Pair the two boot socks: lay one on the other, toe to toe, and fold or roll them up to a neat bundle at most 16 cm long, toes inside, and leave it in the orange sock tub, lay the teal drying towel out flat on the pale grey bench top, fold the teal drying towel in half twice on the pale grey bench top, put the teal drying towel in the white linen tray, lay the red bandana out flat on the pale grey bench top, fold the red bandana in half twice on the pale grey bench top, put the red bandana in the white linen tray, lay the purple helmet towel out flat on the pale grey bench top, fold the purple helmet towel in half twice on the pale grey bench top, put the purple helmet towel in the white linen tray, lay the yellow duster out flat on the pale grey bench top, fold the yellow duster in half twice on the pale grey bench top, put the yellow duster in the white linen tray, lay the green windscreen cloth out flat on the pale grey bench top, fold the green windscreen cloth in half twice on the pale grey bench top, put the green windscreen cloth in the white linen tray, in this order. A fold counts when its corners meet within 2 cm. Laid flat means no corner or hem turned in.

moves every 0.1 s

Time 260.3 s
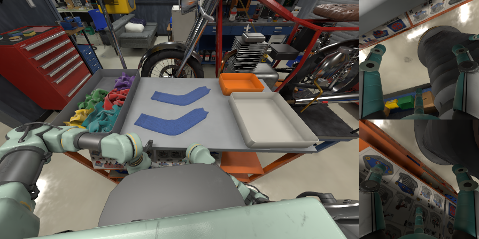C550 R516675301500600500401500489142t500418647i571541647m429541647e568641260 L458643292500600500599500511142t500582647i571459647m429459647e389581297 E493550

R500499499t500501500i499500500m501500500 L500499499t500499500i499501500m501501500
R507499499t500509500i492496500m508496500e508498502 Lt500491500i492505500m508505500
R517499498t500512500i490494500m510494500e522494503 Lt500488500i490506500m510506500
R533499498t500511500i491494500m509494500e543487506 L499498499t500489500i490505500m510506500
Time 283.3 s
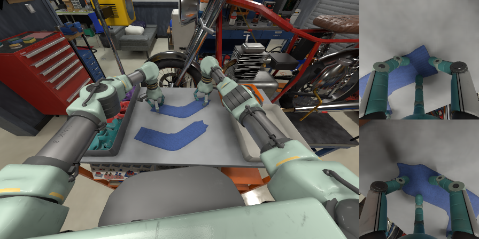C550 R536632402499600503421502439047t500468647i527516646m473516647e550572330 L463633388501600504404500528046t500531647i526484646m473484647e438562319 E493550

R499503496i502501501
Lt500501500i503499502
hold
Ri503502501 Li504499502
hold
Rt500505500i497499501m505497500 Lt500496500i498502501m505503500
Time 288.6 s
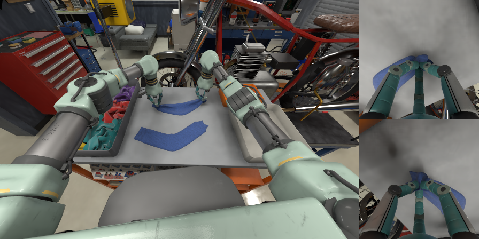C550 R534623398499600504421502439003t500492647i508506646m491506647e555574328 L464623385501600504404500528002t500510648i508496647m493496648e434557318 E493550

R493452471499500500500 L498455475499501501500
R491455468498501500500 L495459471e473468494
R491459465e522486502 L492462467498502500500
R491464463497502500500e530477501 L490466463497502500500
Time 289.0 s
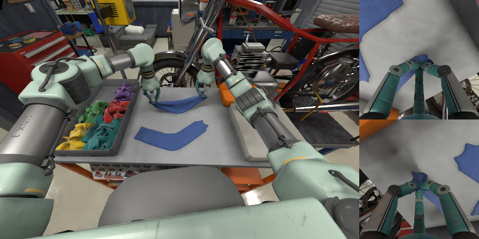C550 R531609389499600503421501439003t500492647i508506646m491506647e562573328 L462610377500600503404499529002t500510648i508496647m493496648e423546317 E493550

R491469459497502500500e535470500 L488469459
R491477454497502500500e534471498 L488476454
R490484450497502500500 L486483450498501500500
R489490448 L486489448
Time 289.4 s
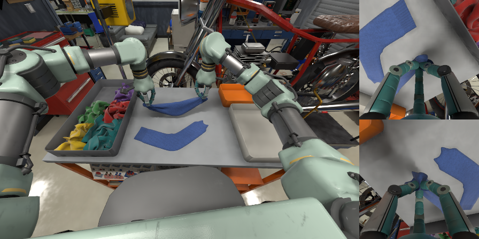C550 R528602375500600501419501441003t500492647i508506646m491506647e575565327 L458603362500600501405500530002t500510648i508496647m493496648e410537312 E493550

R488494448 L487494447
R489497448 L488497448
R490497448 L489498449
R491497447 L490499449
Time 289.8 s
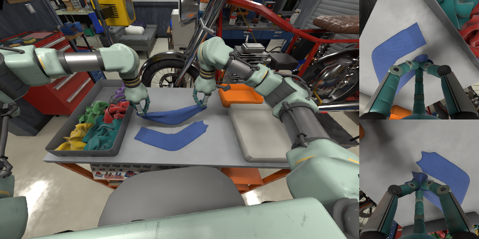C550 R526602361500600501419501441003t500492647i508506646m492506647e583562325 L455602348500600501405500531002t500510648i508496647m493496648e398533305 E493550

R492498447e512496496 L491499448
R492501448e510499496 L492503448
R493505451e507503497 L493505450
R494506458 L495506458
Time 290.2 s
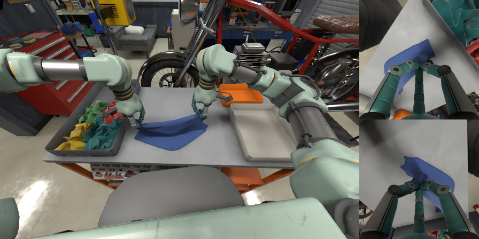C550 R523602345500600501419500441003t500492647i508506646m492506647e587561323 L452603332500600501405500531002t500510648i508496647m493496648e390531300 E493550

R495506467 L496505468
R498504480 L498503481
R499501490
hold
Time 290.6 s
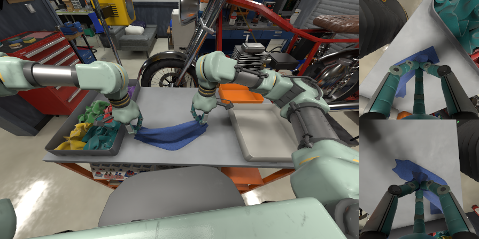C550 R522603336500600500419500441003t500492647i508506646m492506647e588561323 L451604324500600500405500531002t500510648i508496647m493496648e387531297 E493550

hold
hold
L500499498
hold
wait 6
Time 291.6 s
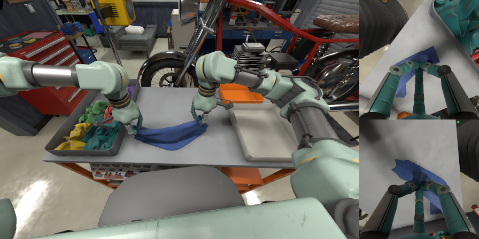C550 R522603336500600500419500441003t500492647i508506646m492506647e588561323 L451604324500600500405500531002t500510648i508497647m493496648e387531297 E493550

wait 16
R503499493 L502499494
R505500487 L504500489
R508502479 L507502483
R509506475 L509505479
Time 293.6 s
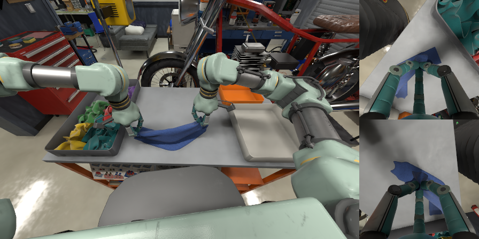C550 R523604334500600500419500441003t500492647i508506646m492506647e590560322 L452604322500600500405500531002t500510648i508497647m493496648e387531297 E493550

R507515478 L508513482
R505523487 L505521490
R501525502e499528496 L501524504
R499523514 L498522515
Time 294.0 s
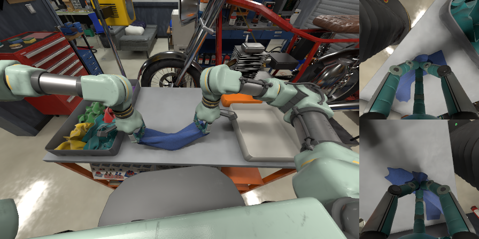C550 R525610329500600500419500441003t500492647i508506646m492506647e592565321 L454610318500600500405500531002t500510648i508497647m493496648e388534299 E493550

R497518523 L497517523
R497516526 L496516525
R498516526 L495516525
R499517525 L495518524
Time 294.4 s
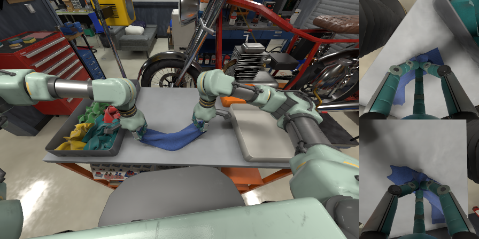C550 R524616335500600499419499441003t500492647i508506646m492506647e590572320 L453616324500600500405500531002t500510648i508497647m493496648e389540301 E493550

R499521522 L496521522
R499523521 L497523521
R499525519500500500500e489528497 L498525519
R499525518 L498525516
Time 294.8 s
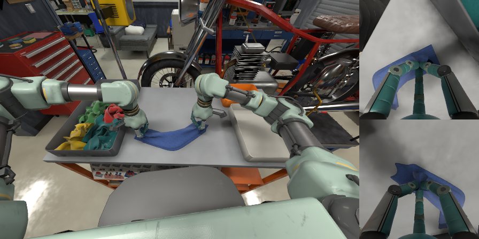C550 R524624344500600499419499441003t500492647i508506646m492506647e588579320 L451624333500600499405500531002t500510648i508497647m493496648e390546303 E493550

R498521513 L498522512
R498516509 L498516508
R499509504 L499509504
hold
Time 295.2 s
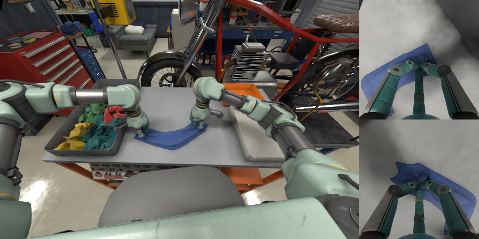C550 R523630348500600499419499441003t500492647i508506646m492506647e585584319 L451630336500600500405500531002t500510648i508497647m493496648e391551303 E493550

hold
hold
hold
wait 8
R499501496 L501501496
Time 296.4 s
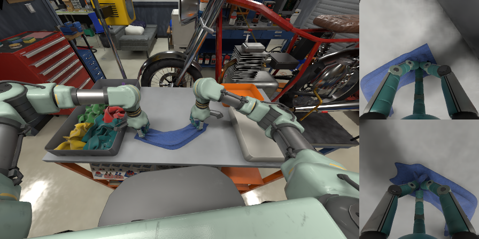C550 R523630348500600499419499441003t500492647i508506646m492506647e585585319 L451630337500600500405500531002t500510648i508497647m493496648e391551304 E493550

R499502493 L502502493
R499502492
L501502494
hold
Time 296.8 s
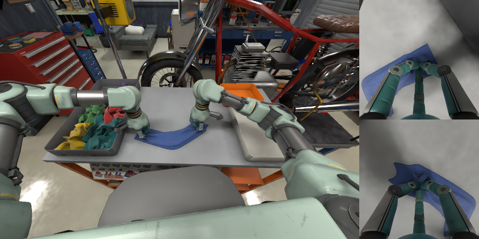C550 R523631347500600499419499441003t500492647i508506646m492506647e585585318 L451631336500600500405500531002t500510648i508497647m493496648e391551304 E493550

L500501497
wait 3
Rt500518489i479487484m524486482 Lt500481488i478511483m524514481
Rt500500496i496497494m506496493 Lt500499495i496501494m505503493
Rt500481499i515507499m486507498 Lt500517499i515490500m485491499
Rt500477500i521511501m480511500 Lt500522500i521487501m479487500
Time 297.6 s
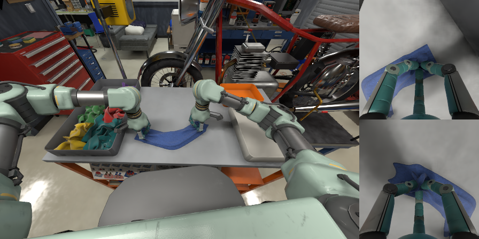C550 R523631346500600499419499441015t500483646i513508644m487507645e585585318 L451631335500600500405500531015t500518646i513493645m488493645e391552304 E493550

Rt500475501i523513502m477513501 Lt500523501i523485502m476485501
Rt500488500i514508501m487508501 Lt500511500i513492501m486492501
Rt500495500m493504500 Lt500503500i505497500m492496500
Rt500501500
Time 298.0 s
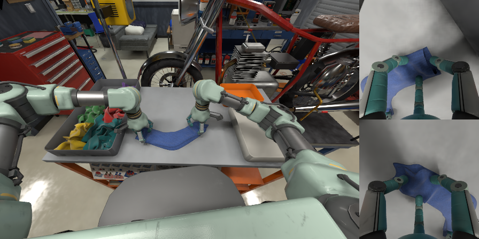C550 R523631346500600499419499441053t500465646i530517646m470517646e585585318 L451631335500600500405500531052t500534647i529483646m470483646e391552304 E493550

Rt500506499i493496499m507496499 Li499500500
Rt500514496i482490494m518490494
Rt500520492i473485488m526485488
Rt500515495i480489492m519489492 Lm500500501
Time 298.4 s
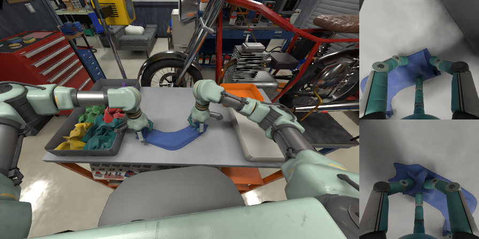C550 R523631346500600499419499441013t500482641i511507639m489506639e585585318 L451631335500600500405500531052t500533647i529483646m469482646e391552304 E493550

Rt500506499i494496499m506496499 Lm501500501
Rt500498503i503502505m497502505
Rt500497504i505503505m495503505 Lm502501500
Rm496503504
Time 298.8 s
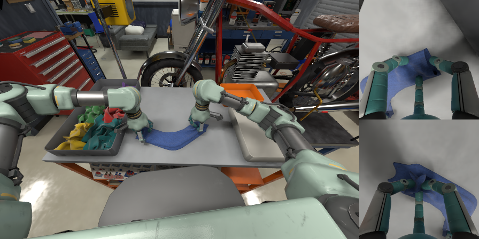C550 R523631346500600499419499441013t500482643i511506642m489506642e585585318 L451631335500600500405500531052t500533647i528483646m470483647e391552304 E493550

Rt500501502i502501503m499501503
Rm500500502
Rt500501501i501500502m499500502
Lm501500500
L501499500
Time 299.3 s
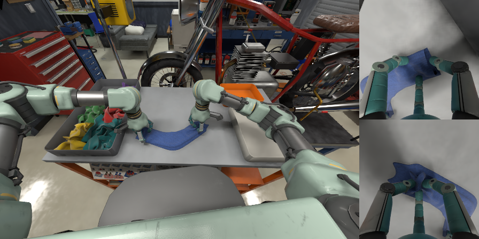C550 R523631346500600499419499441016t500483646i513508645m487507646e585585318 L451631335500600500405500531051t500533647i528483646m471483647e391552304 E493550

L501500501
hold
Rm499501500 Lm501501499
hold
hold
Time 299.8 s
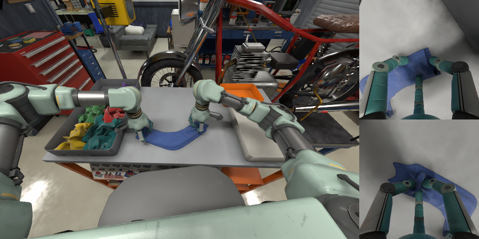C550 R523631346500600499419499441017t500483646i514508646m486508646e585585318 L452631336500600500405500531050t500533647i529483646m473484646e391552304 E493550

R500489499i501501501 L500488499m499500500
R500477500 L501476499
R501461501 L500460499m499500501
R504450503 L498449499
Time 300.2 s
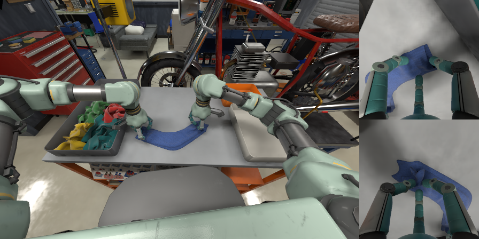C550 R523624347500600499419499441018t500483646i514508646m486508646e586581320 L452624336500600500405500531050t500533647i528483646m472484646e391548303 E493550

R511445507t500495501i504503500m496503501e506459509 L494445501
R518446512t500487501i512507500m488507501e509461505 L490446503
R526452518t500485501i514508500m486508501e512467501 L486453506
R531457523t500489500e512471499 L483458509
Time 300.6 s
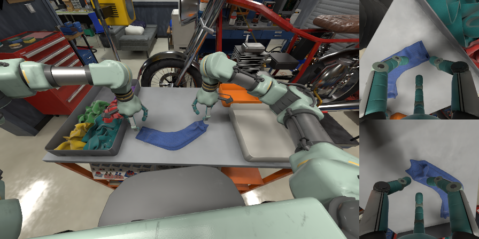C550 R529607351500600500419499441043t500470647i525515646m475515647e589567322 L448607337500600500405500531050t500533647i528483646m472484647e389537301 E493550

R536464527 L480464512
R539468530 L477468513
R542472531 L474473513
R541476531e510481496 L474478513
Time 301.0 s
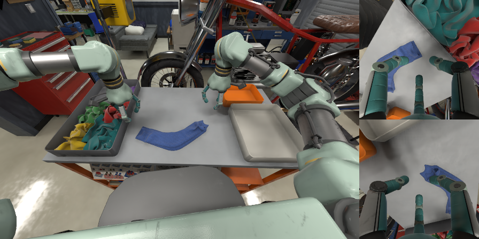C550 R541598361499600499419499441051t500467647i529517647m471517647e594560320 L441598342500600500405500531050t500533647i528483646m472484647e386531297 E493550

R536482526 L478484511
R528488520 L483489508
R517493512 L490494504
hold
